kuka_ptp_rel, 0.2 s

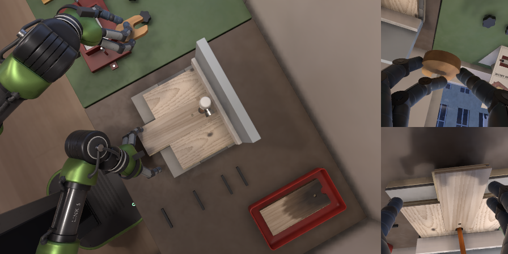R joints -47 13 67 -38 -100 -32, 463 44 913, 35 2 -94, 5 100 3, 114, tips 0 -66 145, 12 65 147, -12 65 146. L joints 5 0 107 -36 -75 -73, 593 319 1087, 64 -4 -76, -11 98 -14, 26, tips 0 24 145, 12 -35 146, -12 -3 139. Torso joints 836. Base. Camera 586 7 1708, 3 4 -100, 85 -52 1

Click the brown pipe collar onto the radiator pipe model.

R: PTP_REL {A1 3.38, A2 -5.61, A3 8.87, A4 -1.28, A5 -0.45, A6 -4.77}
R: GRIP(118.6)
R: SET_thumb({thumb_x 0.0, thumb_y -1.5, thumb_z -0.4})
R: SET_index({index_x 0.0, index_y 1.8, index_z 0.0})
R: SET_middle({middle_x 0.0, middle_y 1.8, middle_z 0.0})
L: PTP_REL {A1 -4.68, A2 -1.16, A3 -3.19, A4 -2.64, A5 0.85, A6 6.88}
L: GRIP(11.0)
